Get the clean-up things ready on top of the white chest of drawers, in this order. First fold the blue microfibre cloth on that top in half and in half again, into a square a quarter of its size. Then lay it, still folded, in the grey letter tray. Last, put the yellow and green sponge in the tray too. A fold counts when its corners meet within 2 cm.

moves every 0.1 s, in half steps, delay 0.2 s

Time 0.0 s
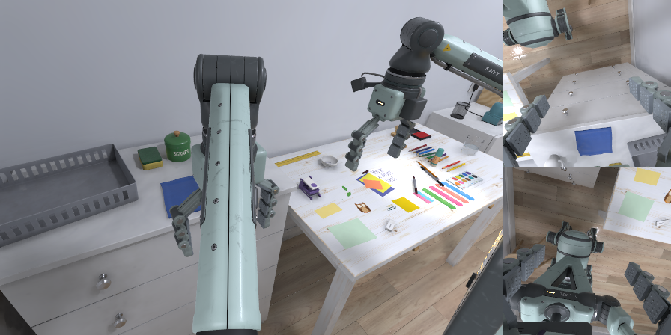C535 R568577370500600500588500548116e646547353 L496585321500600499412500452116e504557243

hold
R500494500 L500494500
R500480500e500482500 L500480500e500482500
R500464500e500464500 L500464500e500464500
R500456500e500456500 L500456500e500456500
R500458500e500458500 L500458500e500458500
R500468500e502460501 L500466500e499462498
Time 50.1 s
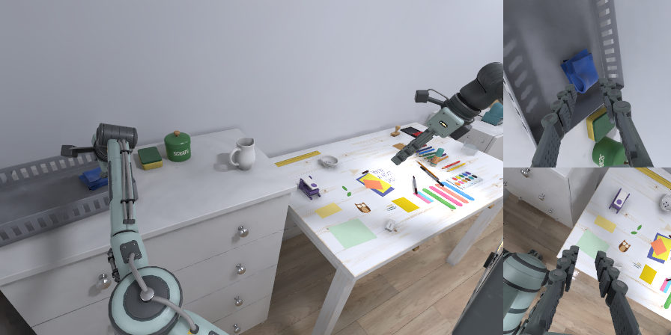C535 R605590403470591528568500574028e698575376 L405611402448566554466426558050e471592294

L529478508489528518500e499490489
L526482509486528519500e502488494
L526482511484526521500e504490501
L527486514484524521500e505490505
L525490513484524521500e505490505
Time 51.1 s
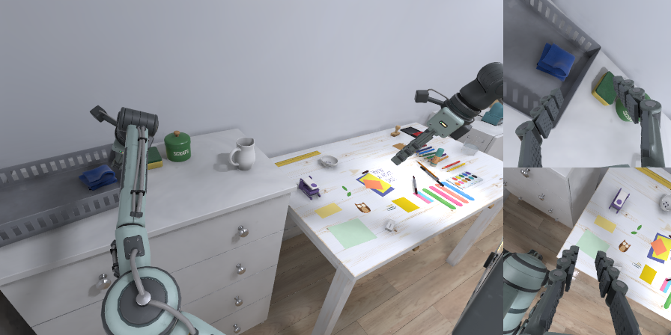C535 R605590403470591528568500574028e698575376 L419602408453564560525444579080e472588293

L519502515488524522500
L518504517488526522500
L518504519487526524500
L518506519489526524500
L516508519490526522500
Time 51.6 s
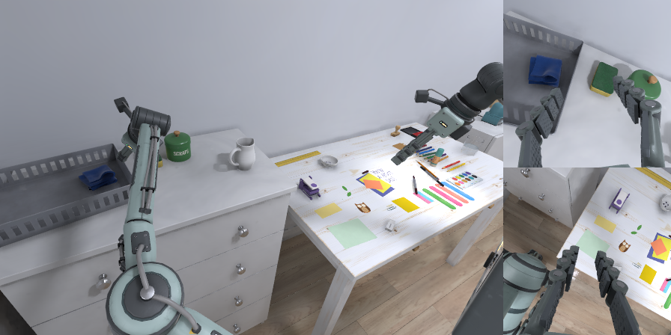C535 R605590403470591528568500574028e698575376 L425602413454562564557466574080e472588295

L516512519490526520500e500502500
L515514521490528522500e500504500
L514518525492528523500e498510506
L509530529492526521500e500512515
L500548537493520517500
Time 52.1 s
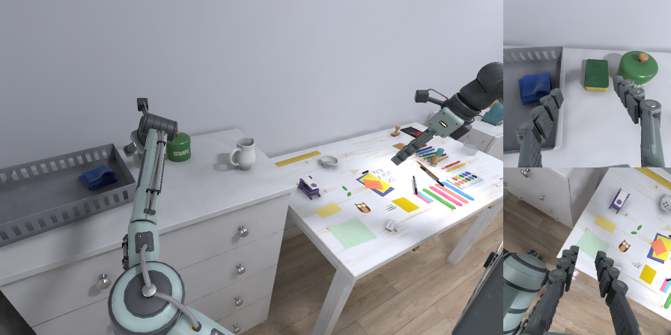C535 R605590403470591528568500574028e698575376 L429605419458559569580488559080e472589296

L491560539495512511500
L487556534498506506500
L489540524
L495520511
L499506504
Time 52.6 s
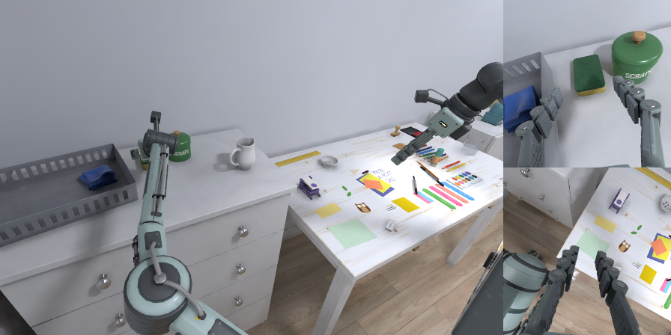C535 R605591403470591528568500574028e698575376 L428618428461558572588500547080e473596303

hold
hold
L493512511498500499500
L488526522495500496500
L486534527495500496500
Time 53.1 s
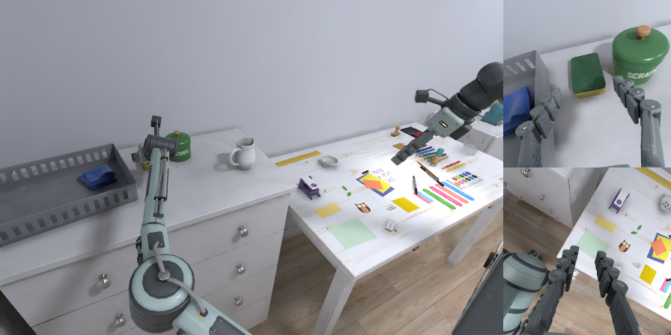C535 R605590403470591528568500574028e698575376 L427620429461557572588500548080e474596304

L485532525494500498500
L486526521
L491522516
L494518513
L494516509
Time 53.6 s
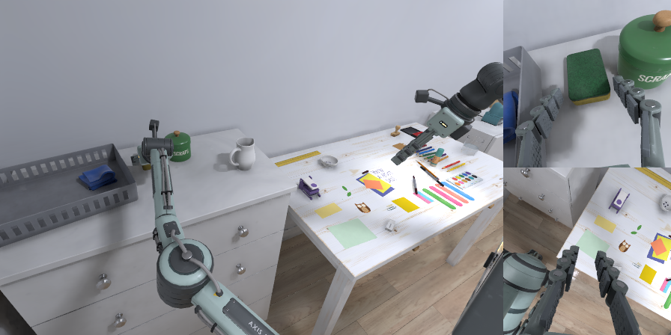C535 R605591403470591528568500574028e698575376 L424628436463561569588500547080e480601316

L496508505500500500500
hold
L500500500
hold
L500502500500500500466
hold
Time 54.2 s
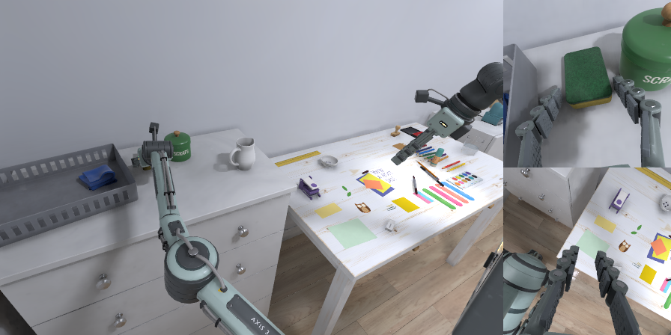C535 R605590403470591528568500574028e698575376 L423630438463561570588500547080e481603318

hold
hold
hold
hold
L500500500
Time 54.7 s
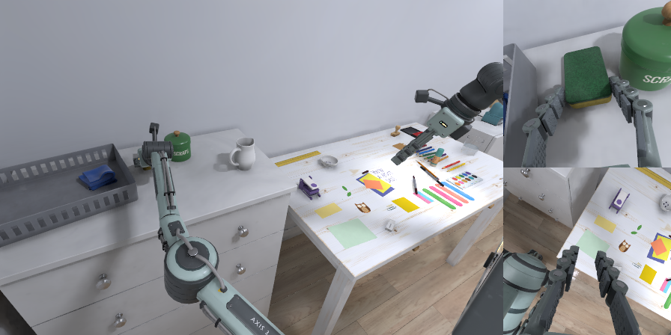C535 R605590403470591528568500574028e698575376 L423631438463561570588500547058e481603318

hold
hold
hold
L504474495502498501500
L508442488504494501500
L509420482505494504500e491456473
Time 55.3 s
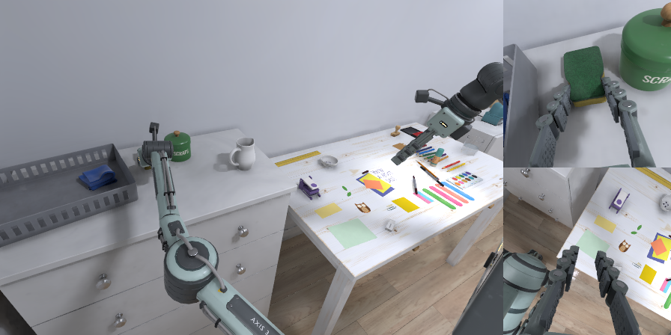C535 R605591403470591528568500574028e698575376 L423630437462561569588500547047e481603318

L508416477505494504500e492456469
L493420465505492504500e489460464
L474428449506490502500
L449452434504488501500
L431472425502486501500
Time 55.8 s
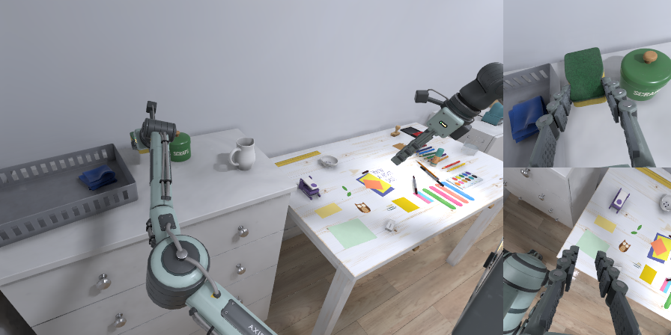C535 R605591403470591528568500574028e698575376 L422607428455556569584500555047e477591307

L424488421500486500500
L424490421502486501500e478498451
L422494423502486501500e483498456
L419500424500486500500e487504463
L419508426499486502500e486510469
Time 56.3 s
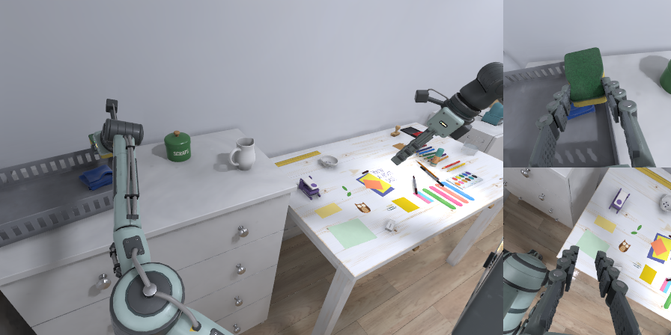C535 R605590402470591528568500574028e698575376 L402602407445554564576499565047e471590293

L418512428499486502500e488510474
L419518430498488499500e492514483
L426526436499488498500e494512490
L443546459497492497500
L462560486495496495500
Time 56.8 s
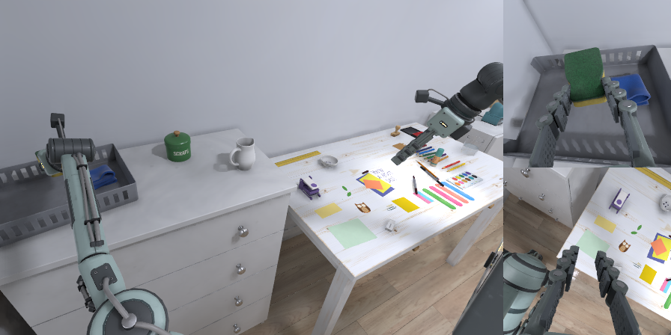C535 R605591403470591528568500574028e698575376 L380607387438555556567500574047e469593287

L481568503493498494500
L488566507493498494500
L494554509
L496544505499500498500
L498534501498500499500
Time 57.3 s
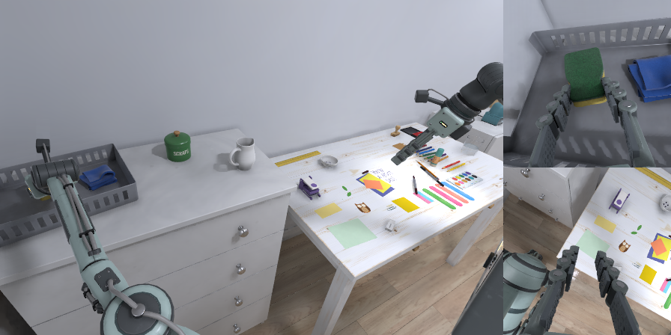C535 R605590403470591528568500574028e698575376 L374623386440561552566500575047e469600294

L500524500
L500514500
L500504500
hold
hold
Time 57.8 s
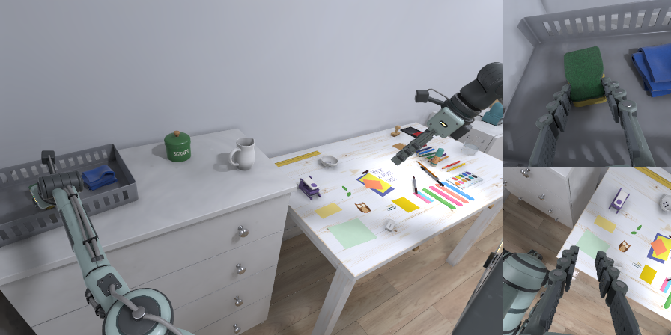C535 R605590403470591528568500574028e698575376 L373629386440561552566500575047e468602293

L502478499502500501500
L504454499
L517444507501500502500
L532448519501500502500e504470493
L545468533
L554488546
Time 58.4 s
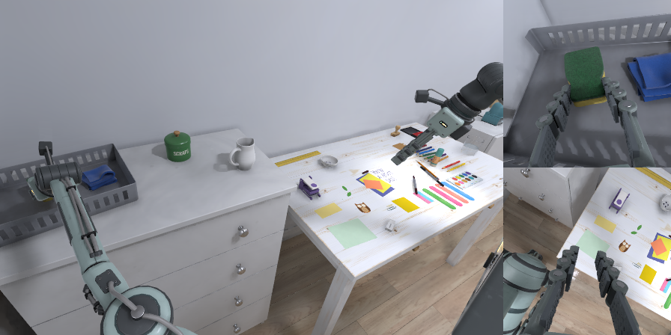C535 R605590403470591528568500574028e698575376 L376620387440560553566500575047e469597292

L559498551499500498500
L559498551
L554502546499500498500
L544512537
L523522521e504496507
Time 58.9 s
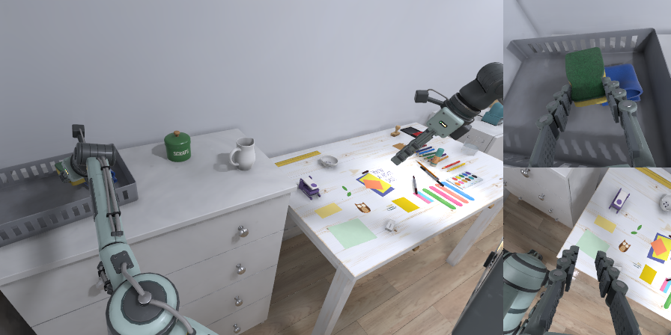C535 R605591403470591528568500574028e698575376 L391617400440561552566500575047e471595297

L509524506
L502522501
L500520500
L500512500
hold
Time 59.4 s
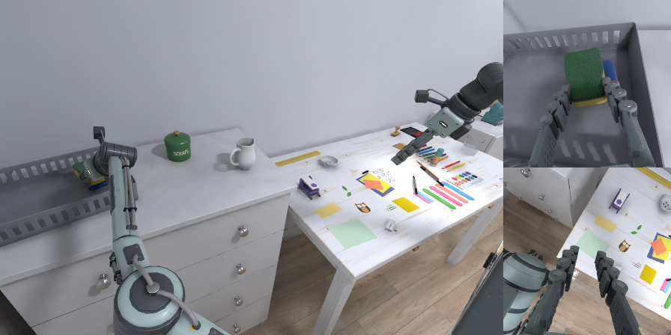C535 R605590403470591528568500574028e698575376 L396622404440561552566500576047e471595297

hold
L500500500498500499531
hold
L500500500500500500500
hold
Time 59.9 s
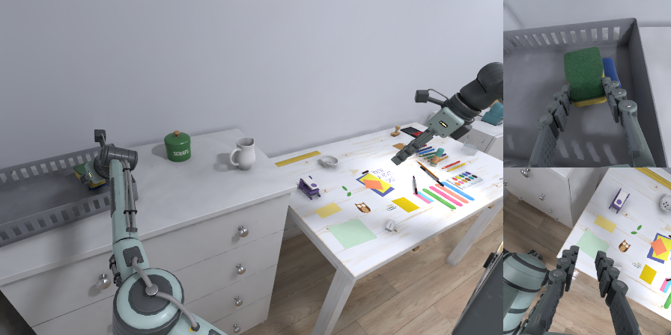C535 R605590403470591528568500574028e698575376 L396623404441562552566500575047e471595297

hold
hold
hold
hold
hold
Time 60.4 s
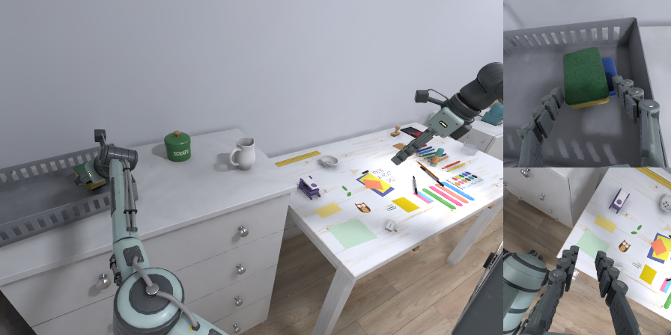C535 R605590403470591528568500574028e698575376 L396623404441562552566500575078e471595297

hold
L501498498
L508484492
L519466482
L530454475
L533450472
L542448462
L552446452
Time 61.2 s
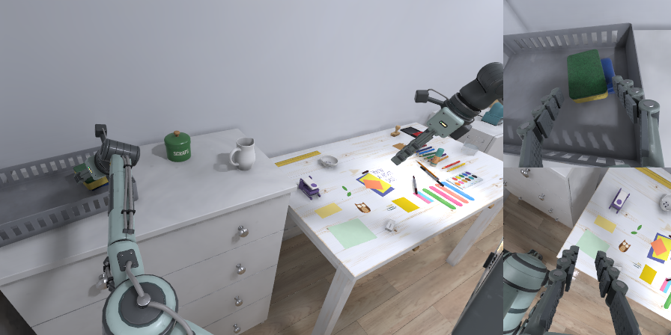C535 R605590403470591528568500574028e698575376 L400617400440561552566500576078e470593292

L560444448
L560446448e497480443
L557450449e500480448
L554454453e502484455
L541464464
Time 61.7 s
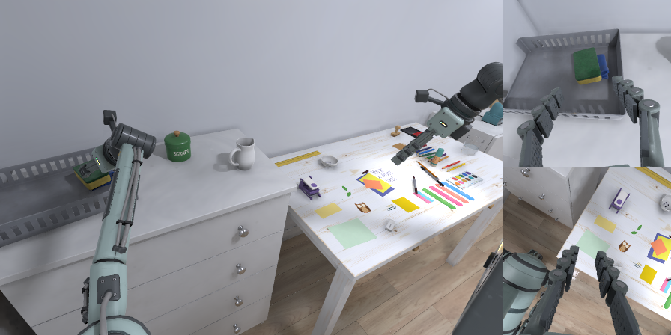C535 R605590403470591528568500574028e698575376 L416600386440561552566500575078e468586273

L527476476
L513490489
hold
L499500502500500500500
hold
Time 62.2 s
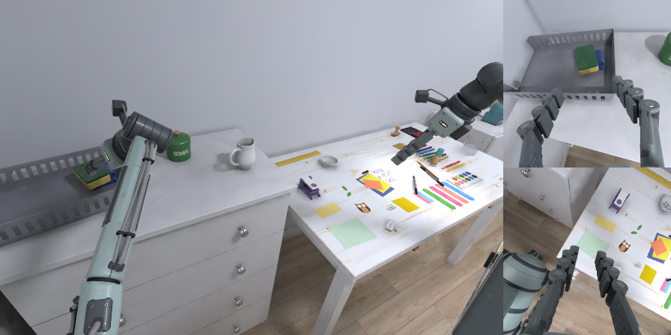C535 R605590403470591528568500574028e698575376 L424593379441561552566500575078e468585268

L500500500
hold
hold
hold
hold
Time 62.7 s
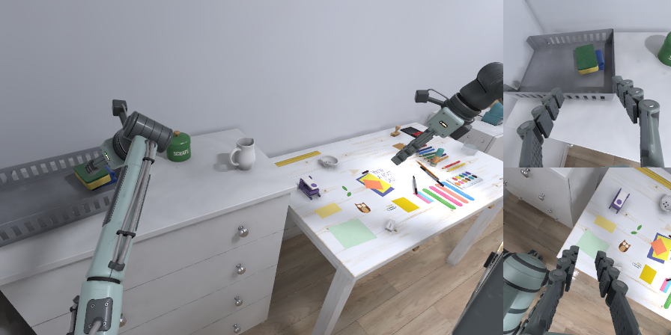C535 R605590403470591528568500574028e698575376 L424593379441561552566500575078e468585268

hold
hold
hold
hold
hold
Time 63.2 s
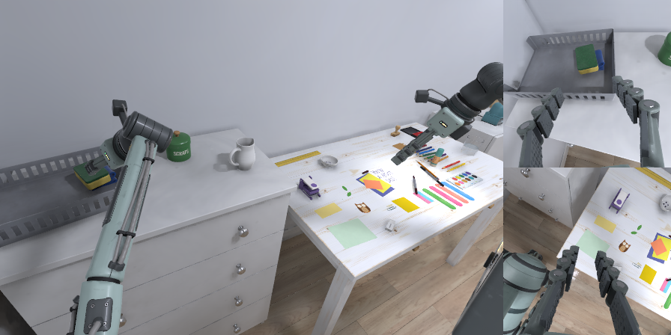C535 R605590403470591528568500574028e698575376 L424593379441561552566500575078e468585268

done
